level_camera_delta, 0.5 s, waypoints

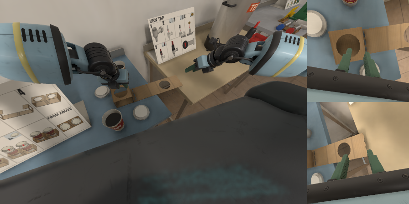R 206 389 440, -41 81 41, 89 26 37, 44. L -155 394 330, 3 95 32, 100 -4 1, 30. Base. Head -19 59. Camera 523, 0 86 52, 100 0 0

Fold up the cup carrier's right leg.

R505547512496499511500 L474496483511560495500 B500500500 E500500
